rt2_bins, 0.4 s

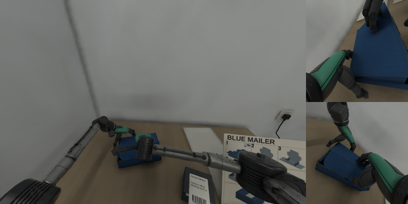R 511 17 873, 18 1 -98, 98 9 18, 57, tips 16 23 124, 21 94 124, 4 96 123, -13 92 121, -28 79 109. L 626 119 804, -7 -5 -100, -57 82 0, 96, tips 15 22 117, 20 -117 117, 4 -117 119, -12 -117 116, -28 -113 96. Base. Camera 138 -9 1339, 89 -9 -45, -10 -100 1

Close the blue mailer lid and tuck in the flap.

0 141 130 157 130 103 126 173 128 128 128 128 128 128 128 128 128 128 129 128 128 128 128 128 128 127 128 128 128 0 128 128 128 128 128 128 128 128 128 128 128 128 128 128 128 128 128 128
